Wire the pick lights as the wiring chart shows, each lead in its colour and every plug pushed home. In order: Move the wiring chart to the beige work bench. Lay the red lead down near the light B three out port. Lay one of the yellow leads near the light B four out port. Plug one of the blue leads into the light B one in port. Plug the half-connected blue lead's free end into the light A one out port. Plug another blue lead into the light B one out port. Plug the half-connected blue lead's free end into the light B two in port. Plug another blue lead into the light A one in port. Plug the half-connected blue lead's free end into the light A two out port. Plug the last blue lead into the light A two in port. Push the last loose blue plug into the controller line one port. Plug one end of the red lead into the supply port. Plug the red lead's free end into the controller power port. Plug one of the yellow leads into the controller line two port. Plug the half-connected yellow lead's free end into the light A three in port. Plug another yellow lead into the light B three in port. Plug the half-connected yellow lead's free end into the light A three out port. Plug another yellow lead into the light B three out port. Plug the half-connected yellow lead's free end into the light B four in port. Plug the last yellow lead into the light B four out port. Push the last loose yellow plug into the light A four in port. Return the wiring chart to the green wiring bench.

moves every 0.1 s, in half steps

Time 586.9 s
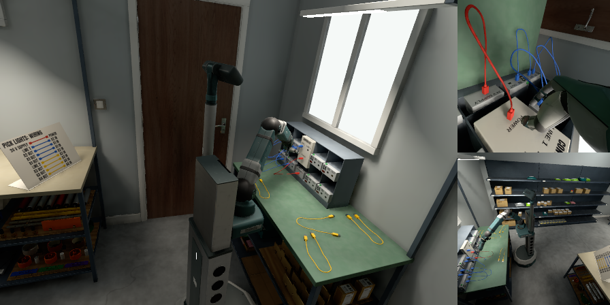C525 R636672649584549523460529587015t515526624i515569625m506544574e563597545

R492488485t500496500i500503500
R482474469
R471460454
R466454445
R466452442
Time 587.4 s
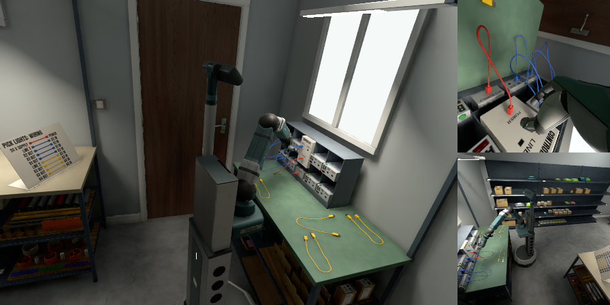C525 R630665640584549523460529587020t515522624i516571625m506544575e557589536

R465452439
R465454439
R467454440
R467454440
R467456443
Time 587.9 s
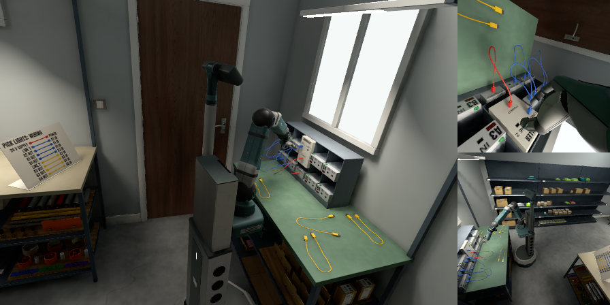C525 R620652623584549523460529587021t515522624i516571625m506544575e547580519

R472464453
R482474466
R490484481
R496492489
hold
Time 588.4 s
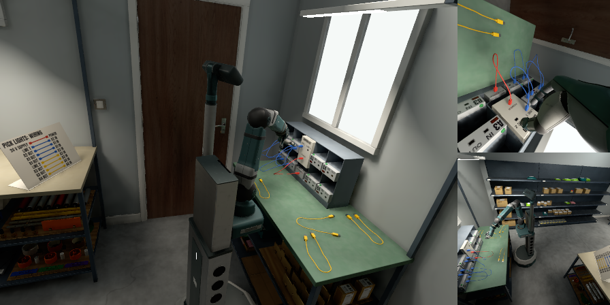C525 R615646615584549523460529587021t515522624i516571625m506544575e541578509

hold
R500500500
R500500500500500500500
E499500
E487501
E464503
E433505
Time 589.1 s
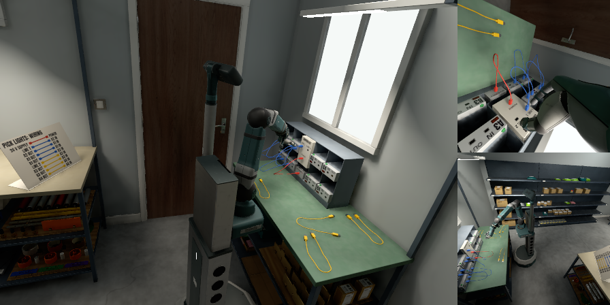C525 R615646615584549523460529587021t515522624i516571625m506544575e541578509

E403508
E377509
E356511
E343512
E338512
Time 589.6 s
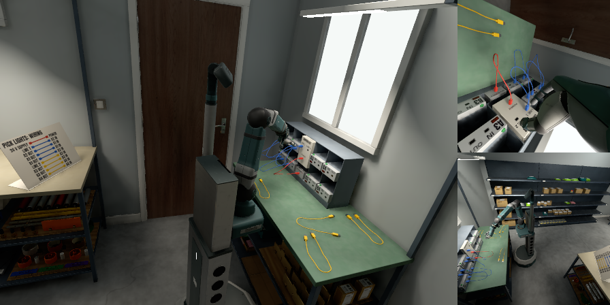C525 R615646615584549523460529587021t515522624i516571625m506544575e541578509

E342512
E354511
E374509
E400507
E431505
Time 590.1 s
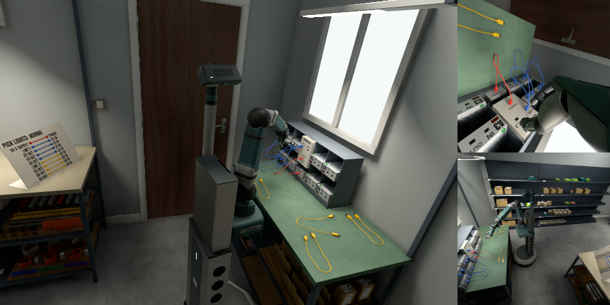C525 R615646615584549523460529587021t515522624i516571625m506544575e541578509

hold
hold
hold
hold
hold
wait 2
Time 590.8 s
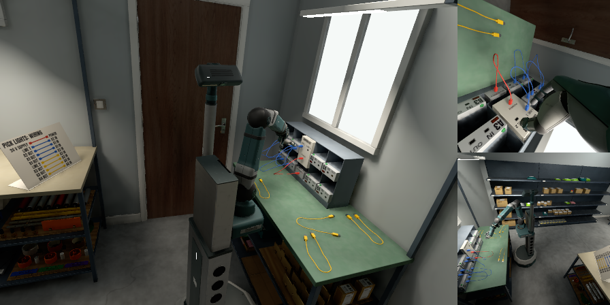C525 R615646615584549523460529587021t515522624i516571625m506544575e541578509

B497500500
B487500500
B475500500
B471500500
B479500500
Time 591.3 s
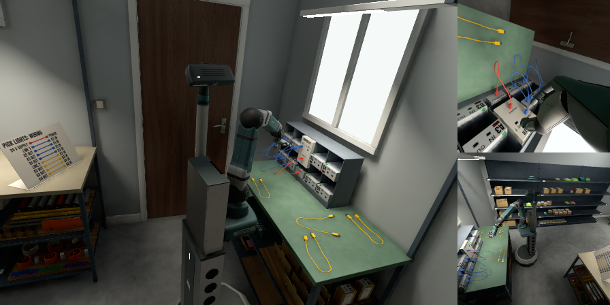C525 R605645610584549523460529587021t515522624i516571625m506544575e533578505

B492500502
R508504503 B500500506
B501500513
B500500521
B500500529
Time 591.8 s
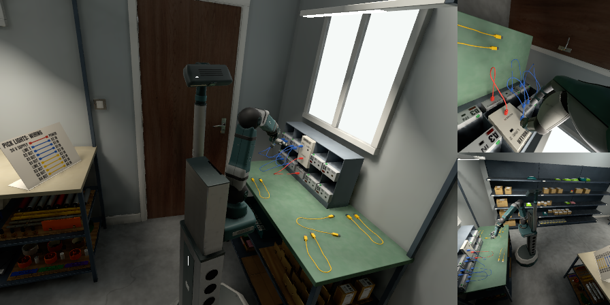C525 R600646614583549526457529585021t515522624i516571625m506544575e531577505

B500500536
R500500503 B500500542
R497500500 B500500549
B500500555
R500500500 B500500560
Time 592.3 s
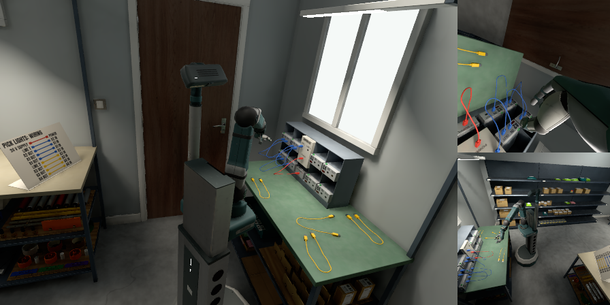C525 R577646627578549540443529577021t515522624i516571625m506544575e527577508

B500500565
B500500569
R497500499 B500500573
B500500577
B500500580
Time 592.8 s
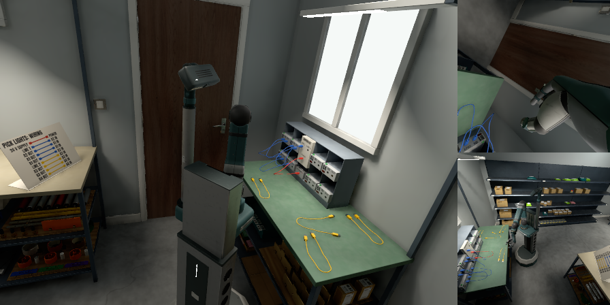C525 R533646641562549561422529556021t515522624i516571625m506544575e520577512

B500500581
B500500582
B500500583
B500500583
B500500583
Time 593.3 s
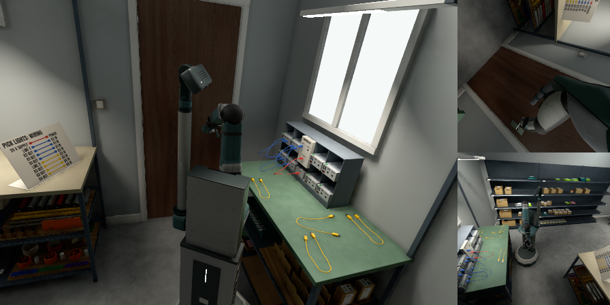C525 R484646640540549577409529530021t515522624i516571625m506544575e512577513

B500500581
B500500579
B500500576
B500500572
B500500568
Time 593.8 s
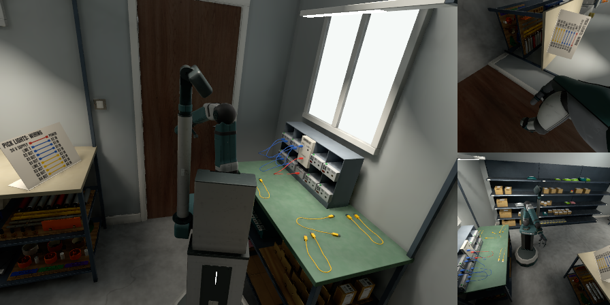C525 R440646625517549585404529502021t515522624i516571625m506544575e504577513

B500500563
B500500558
R500500500 B500500553
B500500547
B500500540
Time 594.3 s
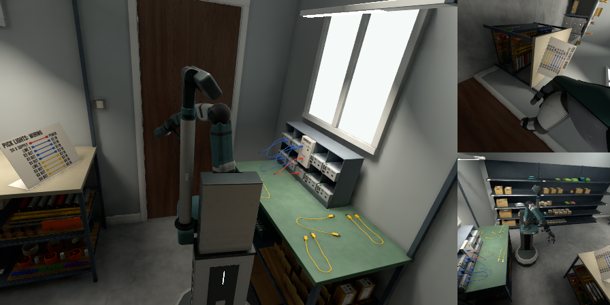C525 R414646608499549587406529483021t515522624i516571625m506544575e498577511

R502500501 B500500533
B500500526
B500500519
B500500511
R501500503 B501500504
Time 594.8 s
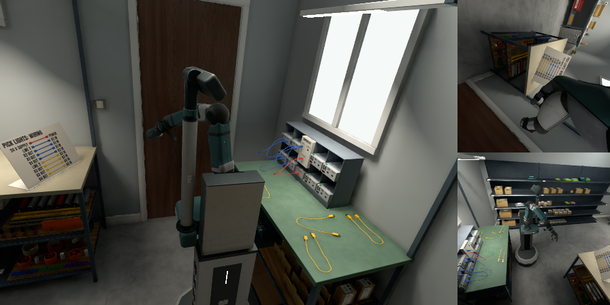C525 R405646601492549587407529476021t515522624i516571625m506544575e496577509

B509500500
R500500500 B522500500
B536500500
B547500500
B555500499
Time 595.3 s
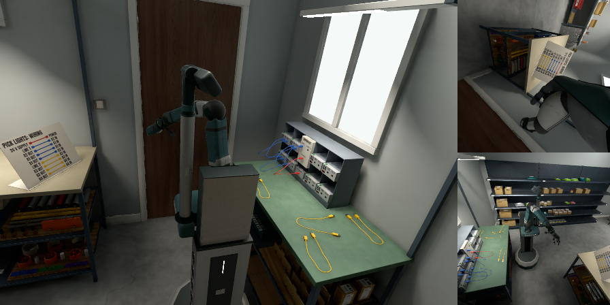C525 R400646617492549587407529476021t515522624i516571625m506544575e492577523

B558500500
B557500500
B553500500
R501498498 B545500500
B533500500
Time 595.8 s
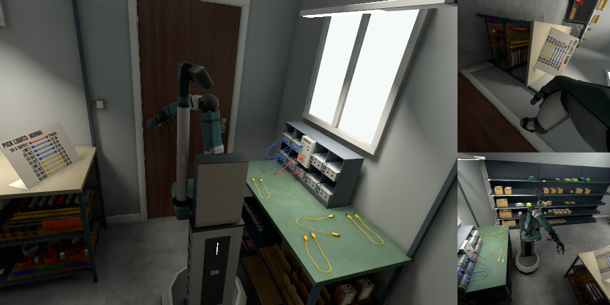C525 R392646645492549587407529475021t515522624i516571625m506544575e484577551

B518500500
hold
hold
hold
hold
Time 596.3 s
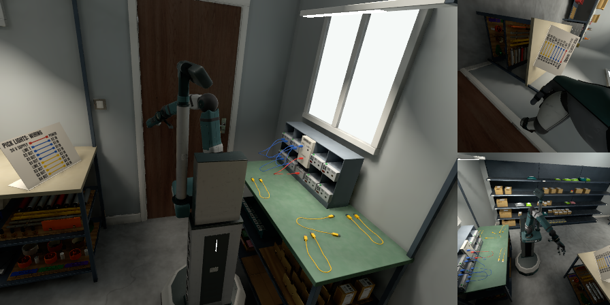C525 R391646647492549587407529476021t515522624i516571625m506544575e483577556

R526512523493514505500
R556522544487528511500
R576530557483534514500
R586536560483540516500
R596538558481544519500
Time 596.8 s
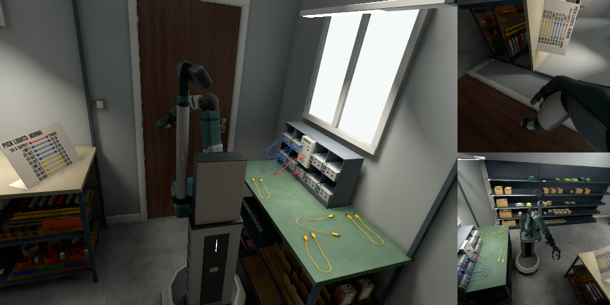C525 R409654659509561579401515500021t515522624i516571625m506544575e483578558

R606538557481546522500
R611540555481548522500
R615540553483548523500
R616540546485548524500
R621538538484550525500
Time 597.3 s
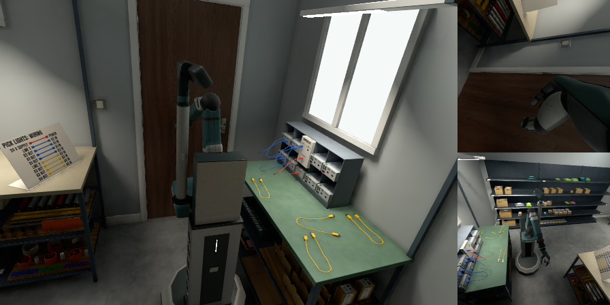C525 R438665671525577559410497543021t515522624i516571625m506544575e485578562

R624538531486552526500
R627538525488552527500
R628538519488552527500
R631538514489554528500
R630538507491554529500
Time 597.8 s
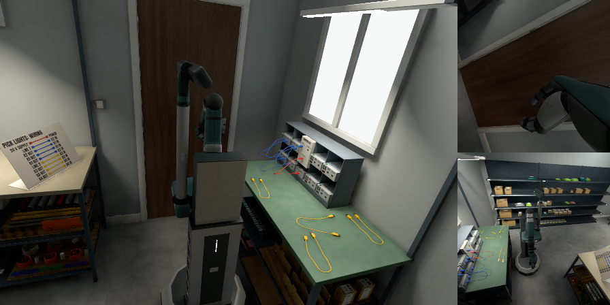C525 R471676675525590536444484581021t515522624i516571625m506544575e489579565

R630538499494554528500
R633536490496556529500
R635536482497558530500
R632534474499558531500
R631534468499558531500
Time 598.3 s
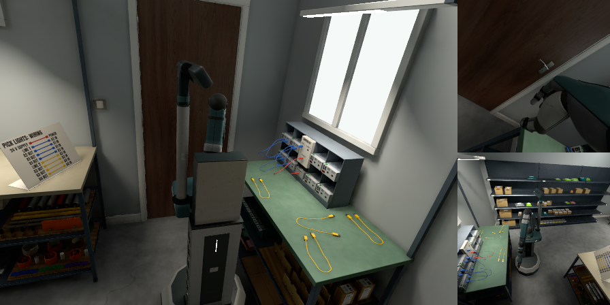C525 R504686670511597522499478597021t515522624i516571625m506544575e495579568

R629532463501560532500
R628532456504560531500
R626530447506562531500
R623530441508562532500
R619530430511564531500
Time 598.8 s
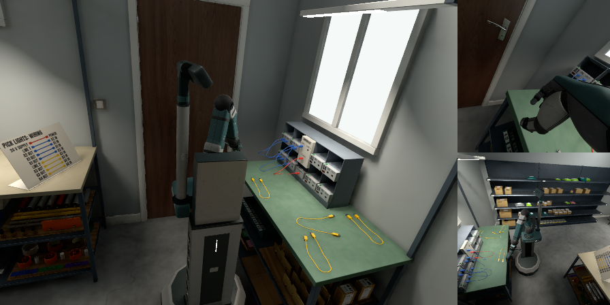C525 R535695658494596526558482580021t515522624i516571625m506544575e502580569

R617528422511564531500
R609524416513564530500
R603526410514564528500
R592532413514558524500
R580538423515552519500
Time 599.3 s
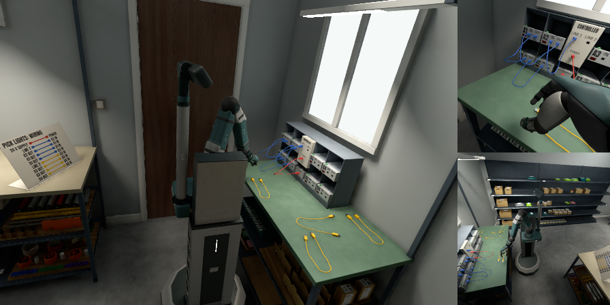C525 R558701639488590543593495538021t515522624i516571625m506544575e511581568

R563550443510538515500
R546558466505524507500
R532556483501512503500
R520548493
R511534497501502498500
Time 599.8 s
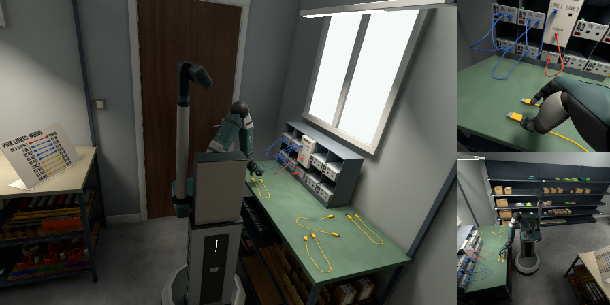C525 R568716631491586549598501518021t515522624i516571625m506544575e524588577

R505518498
hold
R501502498
hold
hold
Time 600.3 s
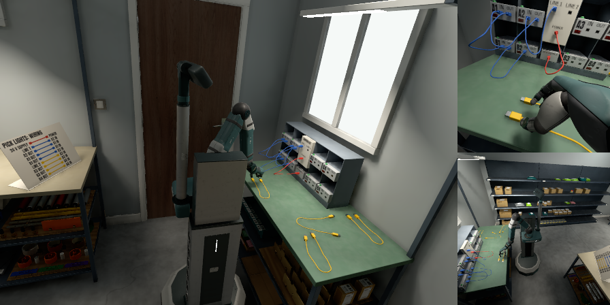C525 R569718631491586550599500517021t515522624i516571625m506544575e526590579

R498510508499498502500
R497522519498498504500
R495530527499498506500
R494534528500498504500
R493530521499496502500
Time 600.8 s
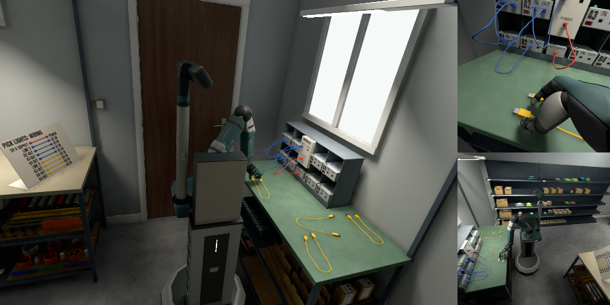C525 R568724637487586549598504519021t515522624i516571625m506544575e529594584

R495524513
R497518510
R498514508500500500500
R500506504500500500500
hold
Rt500505500i499496500
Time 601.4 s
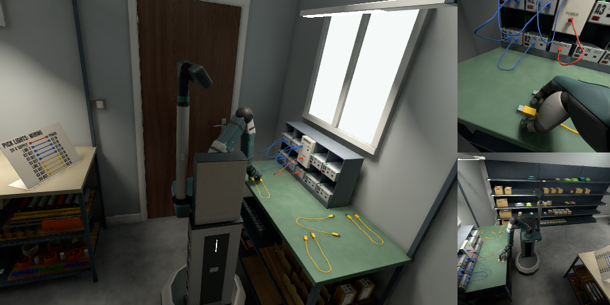C525 R567728639486586549598504520020t515522624i516571625m506544575e532598588

hold
R497504501t500505500i500496500
Rt500504500i500495500
Rt500504500i500494500
Rt500504500i500494500
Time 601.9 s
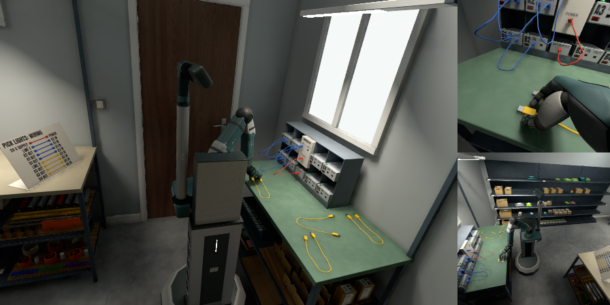C525 R568728639487586549598503521012t516529624i515568626m506544575e532598588

Rt500504500i500493499
Ri500492499
Rt499504500
Rt499504500i500495500
Rt500502499i500496499
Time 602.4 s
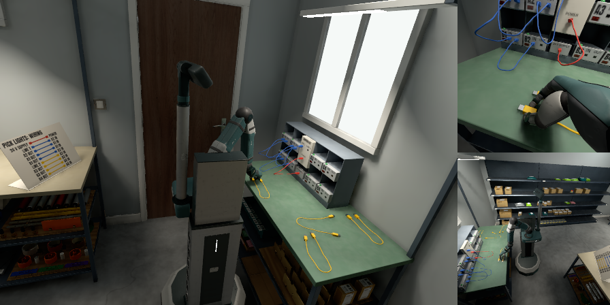C525 R567728639487586549598503521005t515533625i515562626m506544575e532598588

Rt501509497i502489496m500500497
Rt502517494i503482493
Rt502520493i503481492m500500497
Ri503481493m500500497
R498500499m500500497
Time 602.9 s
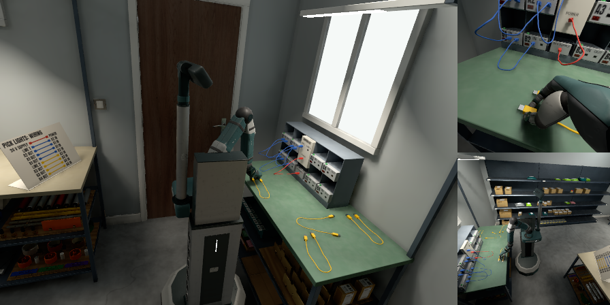C525 R567728639487586549598504521003t515534624i516559625m506544571e532598588

R499490497m500500497
R502474496t502517494i503484494m500500497
R511452483500504500500t501510497i501490497m500500497
R520434467500510500500t501508498i501492498m500500497
R526422452500514500500i501492497m500500497
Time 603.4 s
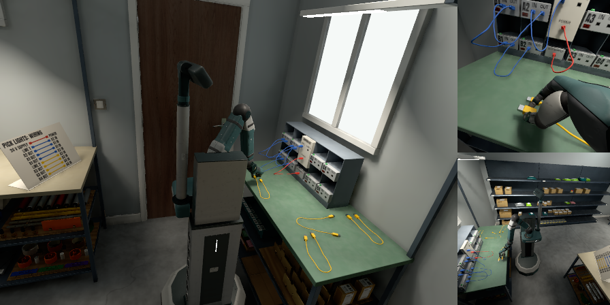C525 R570718635488586549598504517003t515534624i516560626m506544566e527591580

R530412444500516500500t501509497i501490496m500500497
R533406438502520501500t501512496i502488496
R536402438506524501500t501514495i502487495m500501498
R538396443512528499500t502516495i503485495
R536394449518530501500t502518494i503483493
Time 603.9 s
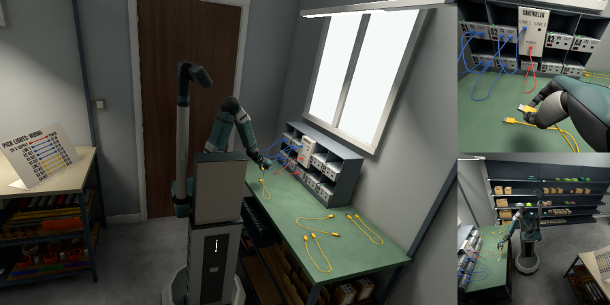C525 R579692620498583556600504497003t515534624i516560625m507545563e508579558

R536394454522532501500t502519493i503481492
R539392457525532500500
R541392461525532500500
R543390466524530502500
R542390473520526506500
